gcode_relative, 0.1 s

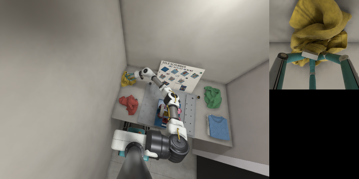R 648 203 842, 5 79 -62, -84 37 39, 1, tips 0 -5 199, -5 3 192, -10 0 196. Base. Camera 45 -1 1910, 40 7 -92, 16 -99 -1

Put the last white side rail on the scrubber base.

G91 G1 X-0.2 Y0.7 Z-0.7 A0.0 B0.0 C0.0 S0.0
